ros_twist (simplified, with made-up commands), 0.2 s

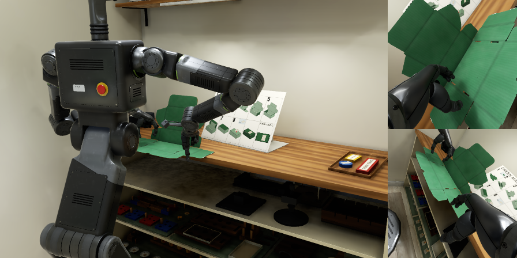R 223 -240 875, 14 6 -99, 88 45 15, 84, tips 15 -2 125, 24 96 125, 7 96 125, -10 40 66, -21 39 60. L 421 66 876, 5 2 -100, -73 68 -2, 62, tips 15 -8 124, 23 -86 126, 7 -85 125, -10 -40 66, -21 -39 60. Base. Camera -1171 -858 1367, 89 37 -25, 38 -93 -3

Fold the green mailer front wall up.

right_twist: {linear: {x: 0.011, y: 0.035, z: 0.007}, angular: {x: -0.05, y: 0.01, z: 0.00}}
right_gripper: {position: 0.083}
right_thumb: {thumb_x: 0.000, thumb_y: 0.000, thumb_z: 0.000}
right_index: {index_x: 0.000, index_y: 0.000, index_z: 0.000}
right_middle: {middle_x: 0.000, middle_y: 0.000, middle_z: 0.000}
right_ring: {ring_x: 0.000, ring_y: 0.000, ring_z: 0.000}
right_little: {little_x: 0.000, little_y: 0.000, little_z: 0.000}
left_twist: {linear: {x: 0.010, y: 0.034, z: -0.008}, angular: {x: -0.05, y: 0.01, z: 0.00}}
left_gripper: {position: 0.062}
left_thumb: {thumb_x: 0.000, thumb_y: 0.000, thumb_z: 0.000}
left_index: {index_x: 0.000, index_y: 0.000, index_z: 0.000}
left_middle: {middle_x: 0.000, middle_y: 0.000, middle_z: 0.000}
left_ring: {ring_x: 0.000, ring_y: 0.000, ring_z: 0.000}
left_little: {little_x: 0.000, little_y: 0.000, little_z: 0.000}
cmd_vel: {linear: {x: 0.003, y: 0.011}, angular: {z: 0.00}}
